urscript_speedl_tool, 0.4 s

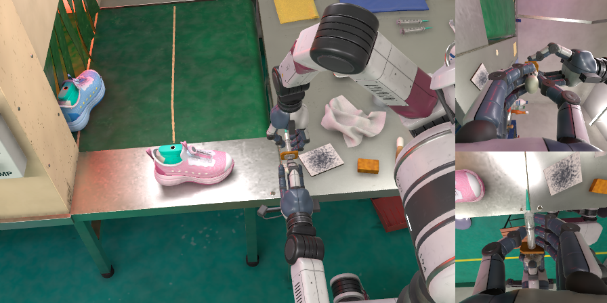R 89 1118 897, 0 100 0, 100 0 5, 10, tips 0 -15 144, 23 12 146, 0 12 146, -23 12 146. L 90 1125 818, -6 0 100, 1 -100 0, 11, tips 0 15 144, 23 -3 145, 0 -14 147, -23 -11 147. Camera 1322, -5 79 62, 100 6 0

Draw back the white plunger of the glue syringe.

speedl(in_tool([0.000, 0.000, 0.000, 0.00, 0.00, 0.00]), a=5) # right
rq_move(255) # right
set_thumb([0.000, 0.000, 0.000]) # right
set_index([0.000, 0.000, 0.000]) # right
set_middle([0.000, 0.000, 0.000]) # right
set_ring([0.000, 0.000, 0.000]) # right
speedl(in_tool([0.000, 0.000, -0.011, 0.00, 0.00, 0.00]), a=5) # left
rq_move(255) # left
set_thumb([0.000, 0.000, 0.000]) # left
set_index([0.000, 0.000, 0.000]) # left
set_middle([0.000, 0.000, 0.000]) # left
set_ring([0.000, 0.000, 0.000]) # left
